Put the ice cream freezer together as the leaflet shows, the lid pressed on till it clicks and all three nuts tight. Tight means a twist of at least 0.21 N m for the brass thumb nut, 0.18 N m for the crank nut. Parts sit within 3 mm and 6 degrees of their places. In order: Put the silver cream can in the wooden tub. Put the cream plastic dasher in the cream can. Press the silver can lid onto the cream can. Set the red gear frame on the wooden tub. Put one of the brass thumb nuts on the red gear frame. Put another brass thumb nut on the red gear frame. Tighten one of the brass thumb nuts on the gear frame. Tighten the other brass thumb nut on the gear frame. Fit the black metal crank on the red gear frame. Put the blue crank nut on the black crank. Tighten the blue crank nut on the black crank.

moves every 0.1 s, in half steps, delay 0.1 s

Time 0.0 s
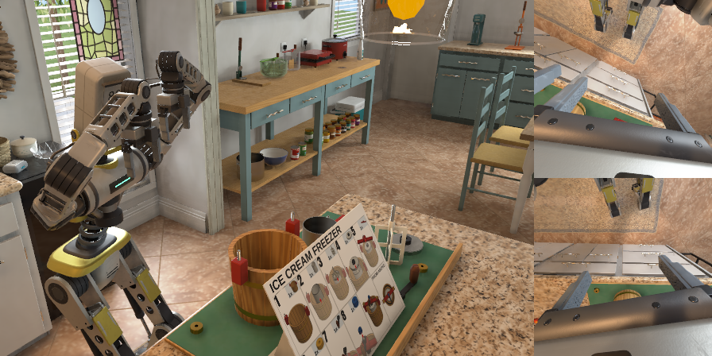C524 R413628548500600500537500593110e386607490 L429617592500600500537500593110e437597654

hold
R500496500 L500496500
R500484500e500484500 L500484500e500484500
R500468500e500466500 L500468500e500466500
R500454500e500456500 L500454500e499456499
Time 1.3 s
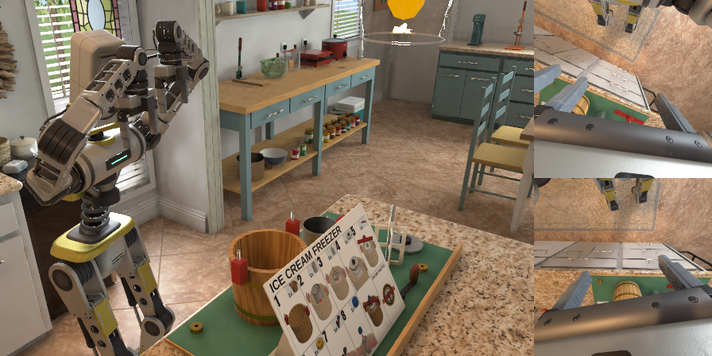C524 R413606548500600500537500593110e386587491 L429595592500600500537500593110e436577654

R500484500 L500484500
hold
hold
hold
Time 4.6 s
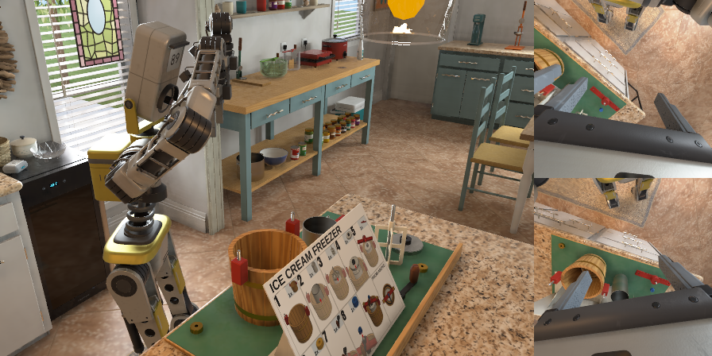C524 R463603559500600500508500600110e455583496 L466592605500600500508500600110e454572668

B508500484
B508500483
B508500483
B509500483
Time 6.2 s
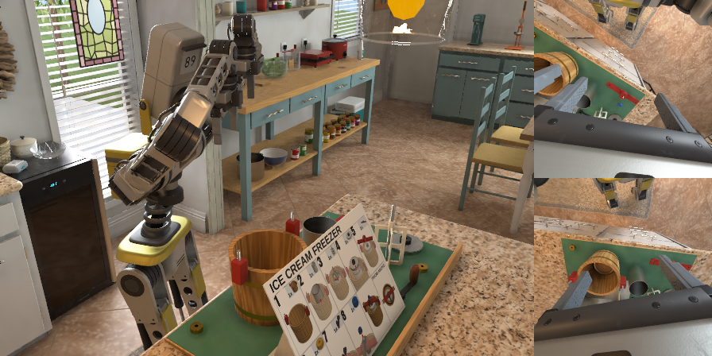C524 R471603544500600500528500596110e451583484 L482592589500600500527500596110e483572653

B505500490
B504500492
B504500493
B503500494
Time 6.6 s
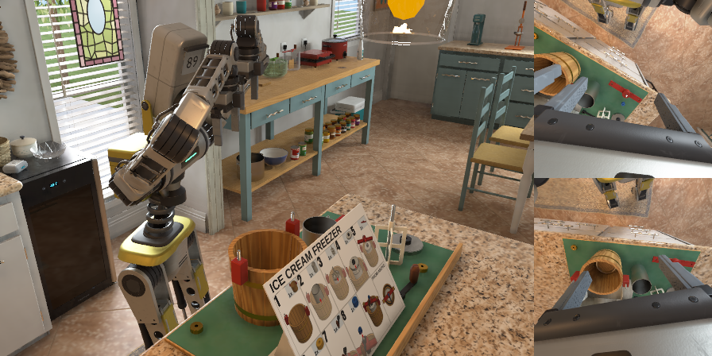C524 R472603542500600500530500595110e450583483 L484593586500600500530500595110e488572650

B502500495
hold
B501500499
hold
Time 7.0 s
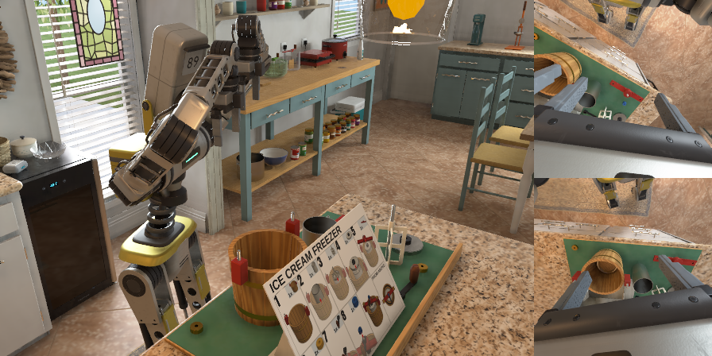C524 R472603541500600500532500595110e449583482 L485592585500600500531500595110e490572648

hold
hold
hold
hold
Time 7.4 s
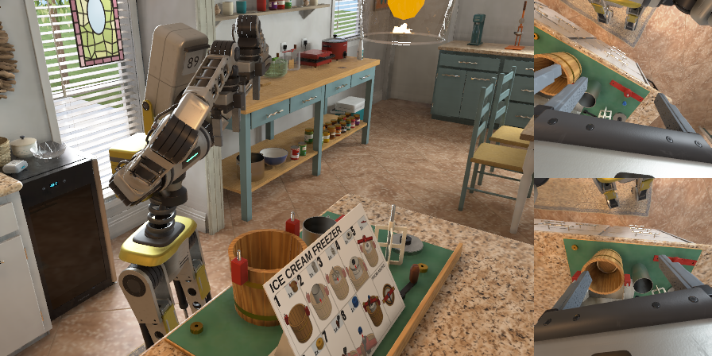C524 R472603541500600500532500595110e449583482 L485592585500600500531500595110e490572648

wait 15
B501500496
B501500492
B502500488
B502500487
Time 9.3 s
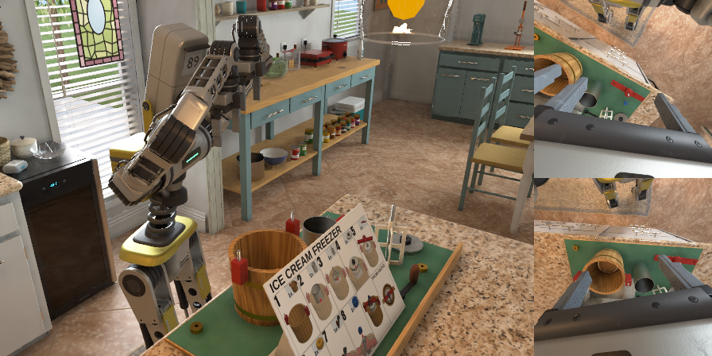C524 R472603540500600500533500594110e448583481 L486592584500600500533500594110e491572647

B501500489
B501500493
hold
hold
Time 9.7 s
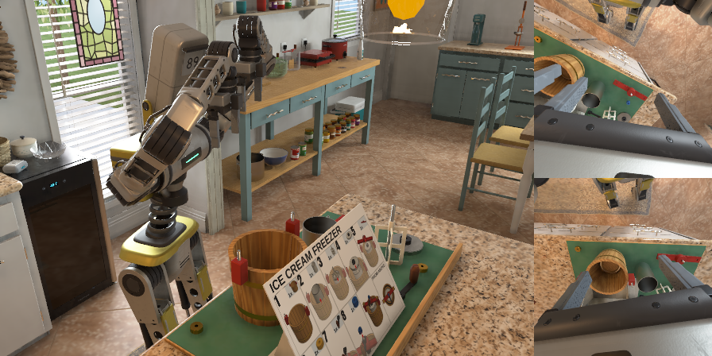C524 R471603538500600500536500593110e446583480 L486592582500600500536500593110e493572645

hold
hold
hold
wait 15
B500500492
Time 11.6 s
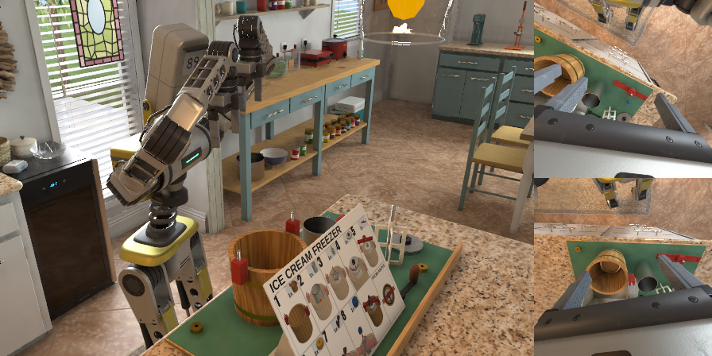C524 R471603538500600500536500593110e446583480 L487592582500600500536500593110e494572645

B500500477
B500500459
B500500446
R497500497 B500500440
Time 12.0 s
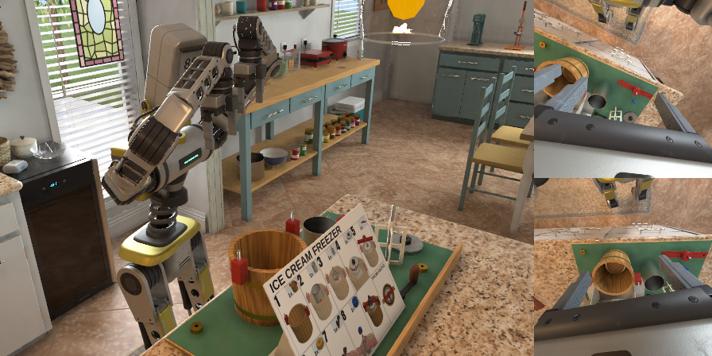C524 R468603534500600500544500590110e439583478 L486592576500600500544500590110e498572639

R499500499 L499500499 B500500443
B500500452
B500500466
L501500501 B500500484
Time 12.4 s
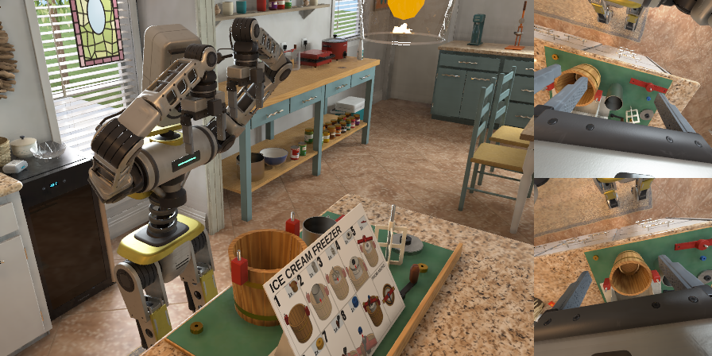C524 R459603526500600500558500582110e421583476 L484592564500600500557500582110e506572625

R503500503 L503500503
hold
hold
hold
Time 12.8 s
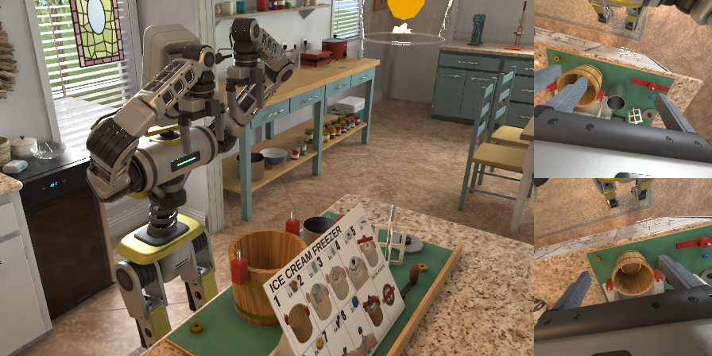C524 R459603526500600500559500581110e419583476 L484592564500600500559500581110e507572622

R499500499 L499500499
hold
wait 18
B500500497
B500500489
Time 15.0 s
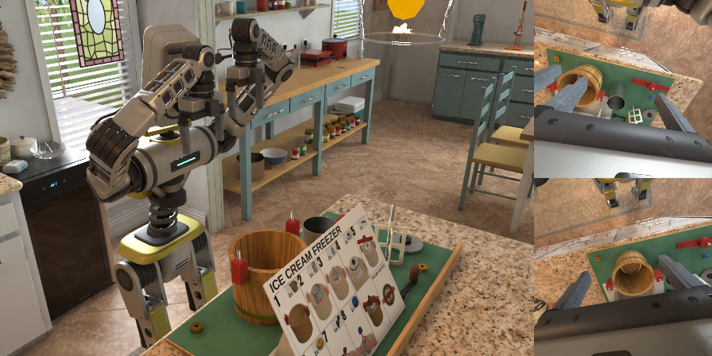C524 R458603525500600500559500581110e419583476 L484592564500600500559500581110e507572622

B500500476
R499500499 B500500463
B500500451
L499500499 B500500441
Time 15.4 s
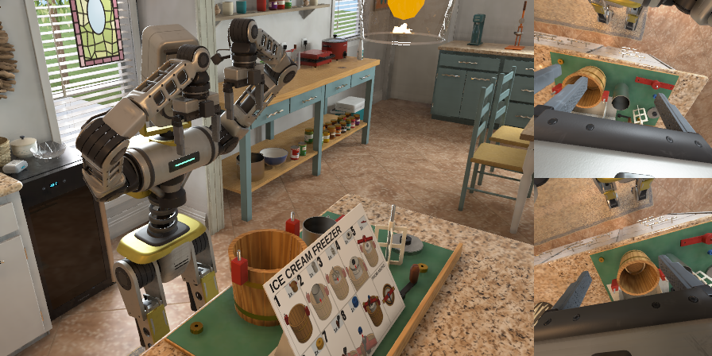C524 R455603523500600500564500577110e412583476 L483592559500600500564500577110e510572616

L499500499 B500500433
B500500428
B500500426
B500500426
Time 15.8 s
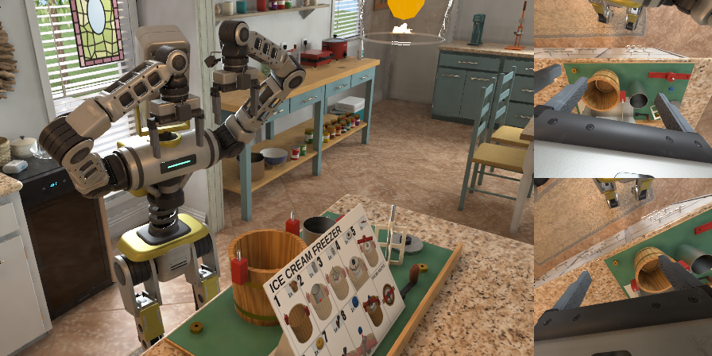C524 R442603516500600500578500563110e391583479 L477592546500600500578500563110e515572597

L500500500 B500500428
B500500433
B500500440
B500500450
